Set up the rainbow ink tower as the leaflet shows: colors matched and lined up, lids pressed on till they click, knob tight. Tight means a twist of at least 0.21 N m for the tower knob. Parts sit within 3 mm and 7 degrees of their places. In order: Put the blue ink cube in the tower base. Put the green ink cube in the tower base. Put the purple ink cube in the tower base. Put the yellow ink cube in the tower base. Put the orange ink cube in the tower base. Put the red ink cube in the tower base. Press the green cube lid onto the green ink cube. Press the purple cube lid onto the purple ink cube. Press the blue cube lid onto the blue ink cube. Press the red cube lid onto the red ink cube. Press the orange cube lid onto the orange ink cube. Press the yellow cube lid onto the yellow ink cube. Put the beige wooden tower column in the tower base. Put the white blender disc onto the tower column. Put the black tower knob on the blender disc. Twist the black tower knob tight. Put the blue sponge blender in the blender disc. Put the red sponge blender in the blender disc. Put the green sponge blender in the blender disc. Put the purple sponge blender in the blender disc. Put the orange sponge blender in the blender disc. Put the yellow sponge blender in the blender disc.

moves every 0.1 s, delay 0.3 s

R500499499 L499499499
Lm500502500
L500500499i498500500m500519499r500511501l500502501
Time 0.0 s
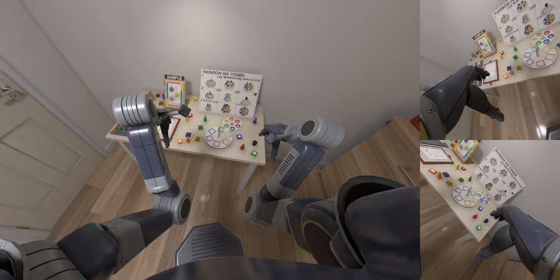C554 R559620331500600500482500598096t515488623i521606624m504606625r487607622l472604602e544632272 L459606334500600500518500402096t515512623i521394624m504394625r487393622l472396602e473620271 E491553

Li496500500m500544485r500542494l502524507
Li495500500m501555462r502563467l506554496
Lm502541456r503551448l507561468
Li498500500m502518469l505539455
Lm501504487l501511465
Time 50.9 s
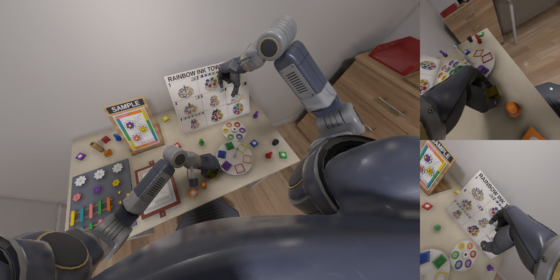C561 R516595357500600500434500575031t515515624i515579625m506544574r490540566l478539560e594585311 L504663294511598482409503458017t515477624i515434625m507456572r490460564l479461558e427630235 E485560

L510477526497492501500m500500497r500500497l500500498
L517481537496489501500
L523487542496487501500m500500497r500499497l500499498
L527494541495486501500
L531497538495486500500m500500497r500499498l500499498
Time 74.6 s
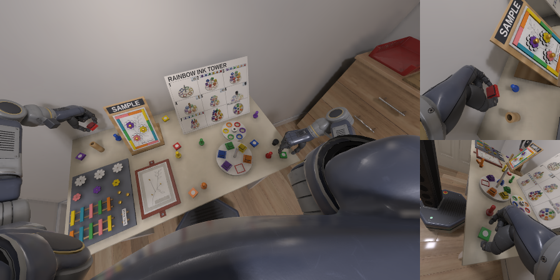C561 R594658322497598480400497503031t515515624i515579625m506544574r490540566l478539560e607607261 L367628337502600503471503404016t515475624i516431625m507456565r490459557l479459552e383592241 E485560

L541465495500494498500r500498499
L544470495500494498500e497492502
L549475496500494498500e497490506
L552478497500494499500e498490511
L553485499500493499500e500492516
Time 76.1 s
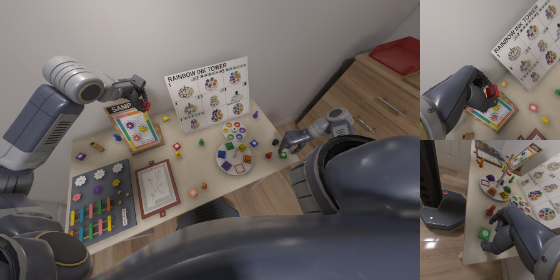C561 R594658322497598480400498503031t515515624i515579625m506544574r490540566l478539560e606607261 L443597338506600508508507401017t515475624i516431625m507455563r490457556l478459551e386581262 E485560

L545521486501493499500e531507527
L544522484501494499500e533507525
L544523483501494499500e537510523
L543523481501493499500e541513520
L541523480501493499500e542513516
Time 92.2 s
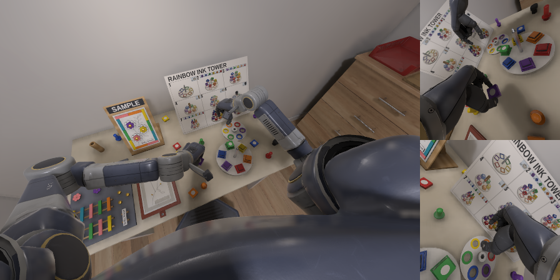C561 R516639357500600500434500575030t515516624i515578625m507544574r490540566l478539559e588614288 L492647305501600502459502409017t515476624i516434625m507455563r490458556l478458550e402596272 E485560

L536507496501509499500e528502512
L525510498500507499500e520503507
L513511499500504499500e509503502
L503510499
L499505499t503483496r500499500
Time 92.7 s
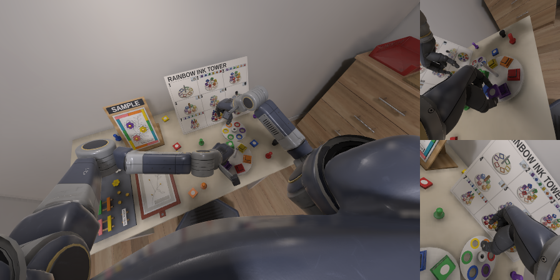C561 R516639357499600500434500575030t515516624i515578625m507544574r490540566l478539559e588614288 L518649304501600502439502421017t515476624i516434625m507455563r490458556l478458550e422597285 E485560

hold
hold
L499500499
hold
hold
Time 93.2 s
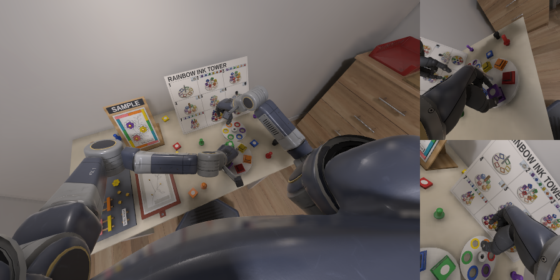C561 R516639357499600500434500575030t515516624i515578625m507544574r490540566l478539559e588614288 L522653305502600502436502423017t516476624i516434625m507455563r490457556l478458550e425599286 E485560

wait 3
L499499499
R499499498 L498500499
hold
hold
R499500499 L500499499t500483496
L500500499500501500500
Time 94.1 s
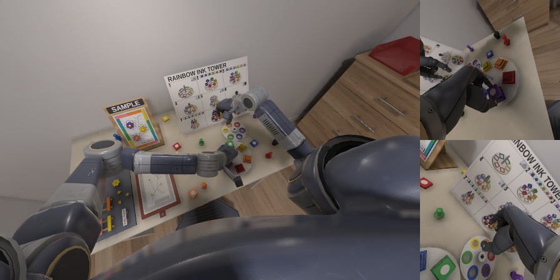C561 R516639357499600500434500575030t515516624i515578625m507544574r490540566l478539559e588614288 L521654305502600502436502423017t517476624i516434625m507455563r490457556l478458550e424599285 E485560

L498503500501502501500
L496506501502503501500
L496507501502502501500
L498507499
L499505498
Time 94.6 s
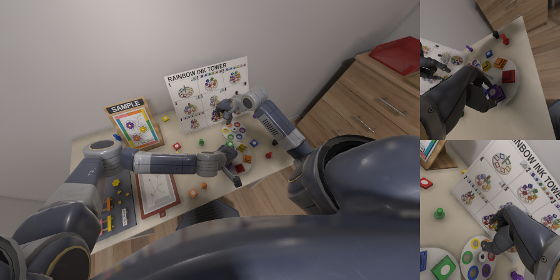C561 R516639357499600500434500575030t515516624i515578625m507544574r490540566l478539559e588615288 L521655305501600503434502425017t516476624i516434625m507455563r490457556l478458550e424599285 E485560

hold
hold
L498500499
L498498498
L499498498
L500499497
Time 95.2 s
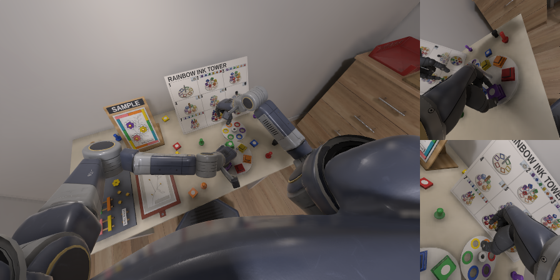C561 R516639357499600500434500575030t515516624i515578625m507544574r490540566l478539559e588615288 L520656305500600504433503425017t516476624i516434625m507455563r490457556l478458550e424599285 E485560

L500503497
L499506498
L499506499
hold
hold
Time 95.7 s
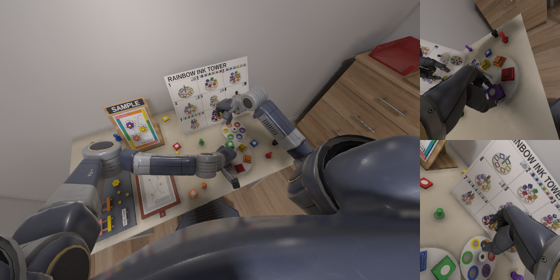C561 R516639357499600500434500575030t515516624i515578625m507544574r490540566l478539559e588615288 L520656305500600504433503425017t516476624i516434625m507455563r490457556l478458550e423599284 E485560

R503491500 Lt501487497i501512497
R509483501 L499504499t500496499i500504499
R521478504 L498503499t500501500i500499500
R533477509 L498500499t500502500i501498500
R540476512e519484500 L499492499t500504500i501497500e500494504
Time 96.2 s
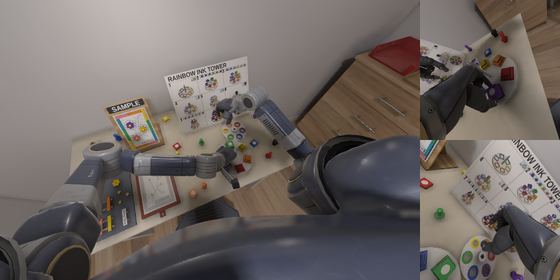C561 R517638357500600500434500575030t515516624i515578625m507544574r490540566l478539559e588614289 L520657305500600504433503425017t516476624i515433625m507455563r490457556l478458550e424600284 E485560

R544476513e520482500 L502484498t500505500i500497500e502491507
R545472512e518481501 L511480491500501500500t500507500i500492500m500501505r500502503l500502504e510493508
R544469510e517480502 L521482485m500502507r500503504l500501503e521497509
R543470510 L533491486500502499500i500495500m500502507r500501505l501502506e533500509
R540475510 L543502493500503499500m499500506r500501503l501501503e541502508
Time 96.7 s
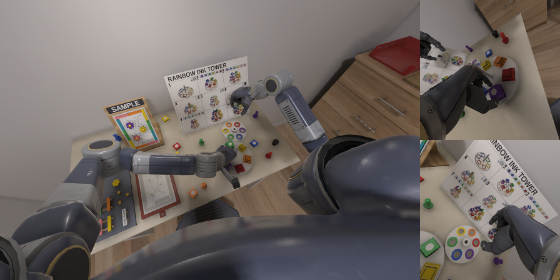C561 R535626363499600500434500575030t515516624i515578625m507544574r490540566l478539559e596607289 L520654305500600504433503425023t515480624i516429625m507455563r490457556l478458550e424598285 E485560

R530485507 L545507506499503500500m499500505l500500502e542499508
R519494504 L541507520499503500500r500500502l500500502e538494507
R508498501 L535502532500504499500r500500502e530489507
L528498540500504498500r500500502e525485507
L523497543500503498500r500500502l500500502
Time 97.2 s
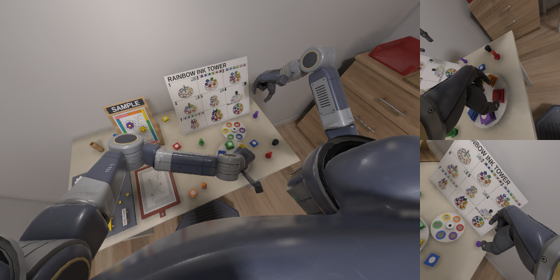C561 R556612369499600500434500575030t515516624i515578625m507544574r490540566l478539559e604597290 L539651302500600503430502428031t515485624i516422625m506457573r490460562l478460556e442597291 E485560

R499499499 L519498544501503499500r500500502
L515501542501503499500r500500502
L511503538500502499500l501500501
L506507529500501499500
L502510521501501499500
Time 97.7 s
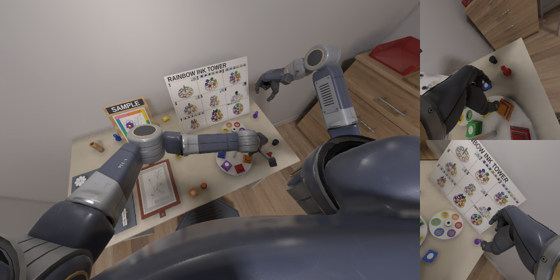C561 R559612369499600500434500575030t515516624i515578625m507544574r490540566l478539559e604597289 L555652323501600501426502433031t515485624i516422625m506457574r490460565l478461559e457591294 E485560

L500511511
L500509504
hold
hold
hold
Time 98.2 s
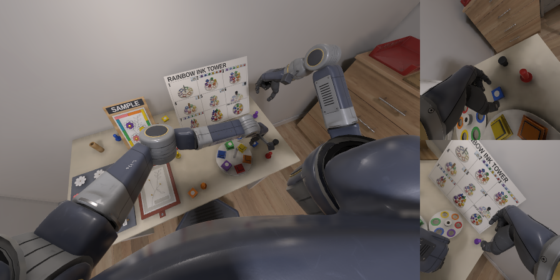C561 R559612369499600500434500575030t515516624i515578625m507544574r490540566l478539559e604597289 L558657337501600501424502435031t515485624i516422625m506457574r490460566l479461560e465590293 E485560

hold
hold
L500508499500501500500t500495500i500505500
L500515499e506503496
L499514498
L499509499t499496500i499504500
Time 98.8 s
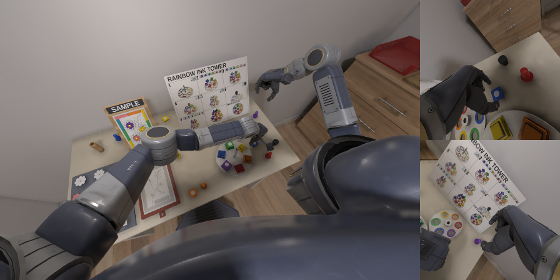C561 R559612370499600500434500575030t515516624i515578625m507544574r490540566l478539559e604597289 L559658338502600502424502435030t515485624i516422625m506457574r490460566l479461560e465590292 E485560

Li499504500
Lt500497500i500505500
Lt500496500i500505500
Li500505500
Lt500496500i500505500
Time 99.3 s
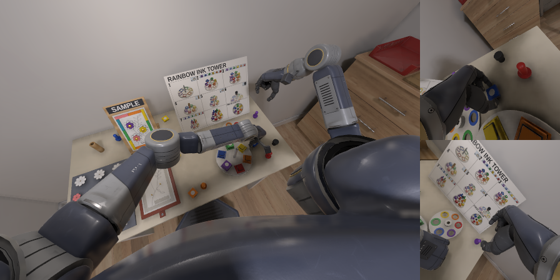C561 R559612370499600500434500575030t515516624i515578625m507544574r490540566l478539559e604597289 L559664337502600501423502436021t515479624i515429625m506457574r490460566l479461560e467592291 E485560

Lt500499500i500502500
Lt501492499i501507498m500500499r500500499l500500499
Lt501486497i502513496m500500497r500500497l500500497
L499499499t501481496i502516495
L498493498501499500500m500500497r500500497l501500497
L495485497501497499500i502516495m500500497r500500497l501499498
